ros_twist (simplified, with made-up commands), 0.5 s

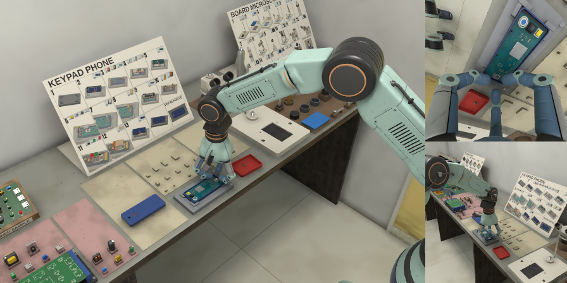R 555 -11 30, 1 -4 -100, 94 -33 2, 23, tips 0 -19 133, 17 10 133, -17 9 132. Camera 159 778 866, 36 -69 -63, -89 -46 0

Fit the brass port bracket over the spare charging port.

twist: {linear: {x: 0.018, y: -0.084, z: 0.018}, angular: {x: -0.01, y: -0.01, z: -0.02}}
gripper: {position: 0.030}
thumb: {thumb_x: 0.000, thumb_y: -0.004, thumb_z: 0.000}
index: {index_x: 0.003, index_y: 0.002, index_z: 0.000}
middle: {middle_x: -0.003, middle_y: 0.002, middle_z: 0.000}
